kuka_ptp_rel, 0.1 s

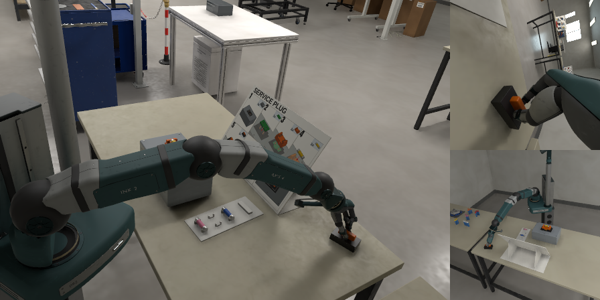R joints -47 69 48 18 -42, 618 579 39, 46 -9 -88, 19 98 0, 4, tips 15 31 125, 16 57 126, 6 43 74. Torso joints 608. Base. Camera 625 -342 816, -37 76 -54, 87 49 9

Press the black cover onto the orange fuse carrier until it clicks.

PTP_REL {A1 0.02, A2 -0.55, A3 0.30, A4 0.25, A5 -0.01}
GRIP(0.0)
